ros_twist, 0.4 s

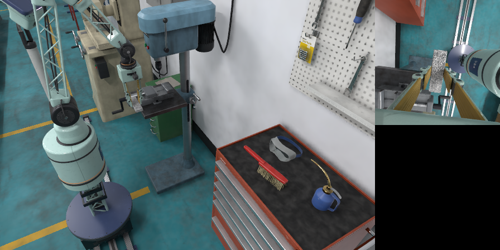R 421 0 490, 0 0 -100, -100 0 0, 43. Base. Camera 136 -1332 1405, 33 69 -65, 89 -45 -2

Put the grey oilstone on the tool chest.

twist: {linear: {x: 0.000, y: 0.000, z: 0.000}, angular: {x: 0.00, y: 0.00, z: 0.00}}
gripper: {position: 0.033}
cmd_vel: {linear: {x: 0.002, y: -0.312}, angular: {z: 0.000}}
